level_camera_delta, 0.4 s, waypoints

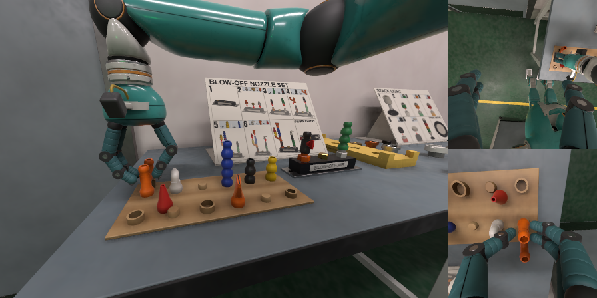R -143 112 252, 0 100 0, -97 0 -25, 21, tips 0 -18 143, 12 20 145, -12 20 145. L -335 -177 192, 0 100 0, 96 0 27, 126, tips 0 75 145, 12 -74 147, -12 -74 147. Base. Head -16 15. Camera 161, 0 26 97, 100 0 0

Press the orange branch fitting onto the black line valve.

R500500500500500500501t500500502i500498501m500498501 L500500500 B500500500
